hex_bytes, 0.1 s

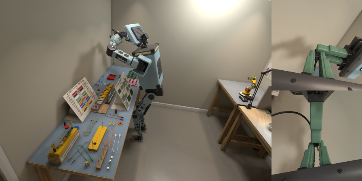R -293 382 2032, -77 12 -63, -9 -99 -7, 11. L -285 379 2006, -58 25 78, 77 -15 62, 11. Base. Camera 995, 4 49 87, 100 -8 0

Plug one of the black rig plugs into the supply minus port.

800800800800800800B57800800800800800800FFF800800800
